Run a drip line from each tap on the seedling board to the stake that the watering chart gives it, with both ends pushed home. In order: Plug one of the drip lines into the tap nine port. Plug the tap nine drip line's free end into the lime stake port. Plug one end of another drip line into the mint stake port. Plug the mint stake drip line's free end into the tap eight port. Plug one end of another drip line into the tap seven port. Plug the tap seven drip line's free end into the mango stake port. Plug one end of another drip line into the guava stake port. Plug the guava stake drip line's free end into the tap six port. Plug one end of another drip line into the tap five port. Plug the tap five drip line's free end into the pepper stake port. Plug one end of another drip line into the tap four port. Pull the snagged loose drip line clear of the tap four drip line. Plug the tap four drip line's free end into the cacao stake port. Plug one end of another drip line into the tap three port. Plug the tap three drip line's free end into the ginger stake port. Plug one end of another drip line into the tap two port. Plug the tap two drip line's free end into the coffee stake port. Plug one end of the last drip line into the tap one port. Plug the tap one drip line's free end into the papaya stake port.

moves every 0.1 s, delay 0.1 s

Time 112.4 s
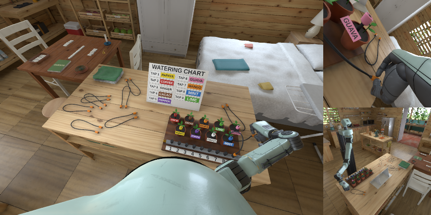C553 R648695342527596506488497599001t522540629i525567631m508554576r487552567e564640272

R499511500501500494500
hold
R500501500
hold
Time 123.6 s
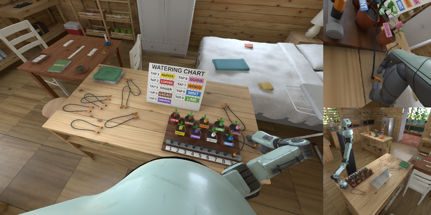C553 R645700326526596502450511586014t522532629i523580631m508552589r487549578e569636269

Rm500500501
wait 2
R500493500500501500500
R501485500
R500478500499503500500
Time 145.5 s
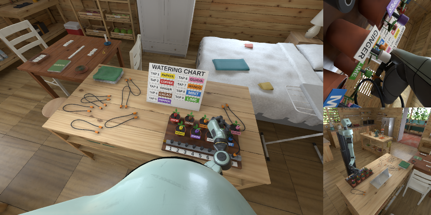C553 R589666351576513563436497577000t522541629i527567632m508554576r487552567e498667241

R501504500
R500505500t502514493i499485491
hold
R500505499
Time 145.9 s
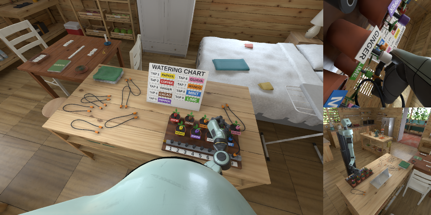C553 R589666352576513563436497577000t521542629i528567632m508554576r487552567e498667241

R500505500
R500505500
R501506499
hold
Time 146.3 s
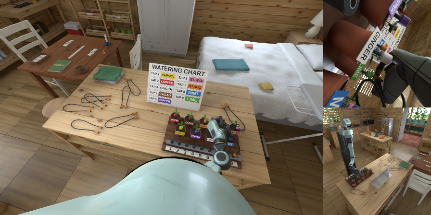C553 R589666351576513563436497577000t520542629i527567632m508554576r487552567e498667241

R500506500
R500506500
R500507500
hold
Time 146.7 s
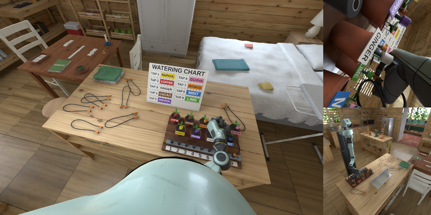C553 R589667351576513563436497577000t519542629i527567632m508554576r487552567e498667241

R501507500
hold
R501507500
hold
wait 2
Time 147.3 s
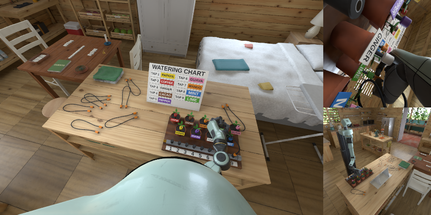C553 R590667352576513563436497577000t518542629i527567632m508554576r487552567e498667241

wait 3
R501504500t505511494i500486491m500500501r500500501
R501502500t505504497i499494495m500499506r500498505
R501501501t504495501i498506498m500499510r500497508
R501500501t503493500i497511499m499501509r500499507
Rt502492500i498512499m499500507r500499507
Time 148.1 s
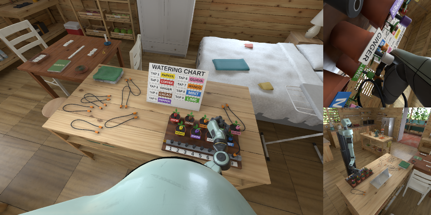C553 R589667351576513563436497577000t521541628i526568631m508553582r487549572e498667241

R500499500t501494500i497507500m500500505r500499505
Rt501496500i498502500
Rt500499500
Rt500501500i500499500
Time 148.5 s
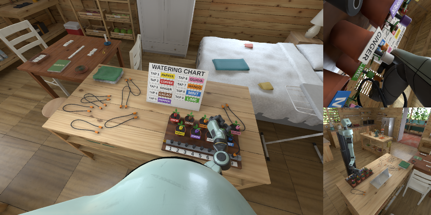C553 R589667351576513563436498577014t523533629i523579630m508553589r487548579e498667241

R500499500499500501500
R500499501499500502500t499502500
R501499501498499503500
R501499501497499504500t500501500
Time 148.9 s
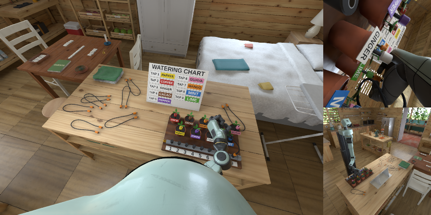C553 R589667352576515563436497577013t523534629i523578630m508553590r487548579e498667241

R502498501496499504500
R501497501495499505500
R501497501496499506500
R501498501497499505500
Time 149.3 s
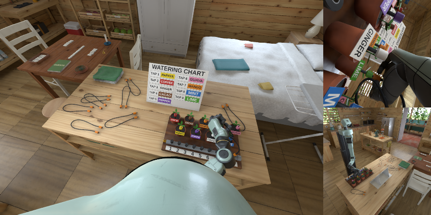C553 R590666352574524563435498576011t522535629i523578630m508553590r487548579e501667243

R501499500497499503500
R501499500498499502500
R501499500499500501500
hold
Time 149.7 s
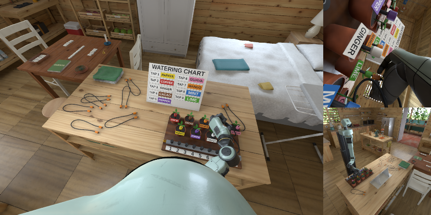C553 R590666352571530563434497575011t522535629i523578630m508553590r487548579e504667245

hold
Rt500501500i500498500
Rt500504500i501495500
hold
Ri501495500
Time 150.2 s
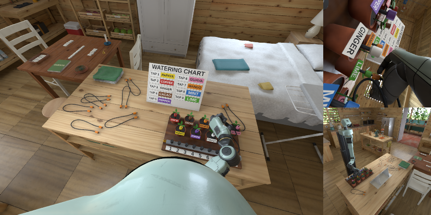C553 R590666352572531563435497576009t522536629i523576631m508553590r487548579e504667245

Rt500502500i500495500
Ri500495500
Rt500497500i501495500
Rt500503498i501496498m500500499r500500499
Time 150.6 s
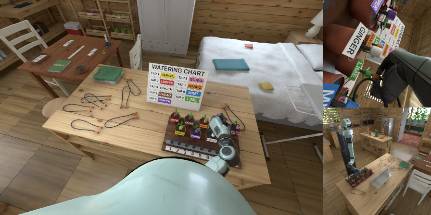C553 R590666352572531563435497576004t522539629i524571631m508553590r487548579e504667245

Rt501509496i502492495m500499496r500500497
Rt501513495i502489494r500500496
Rt501510496i501491496m500500496r500500496
Rt501506498i501494498m500500496r500500497
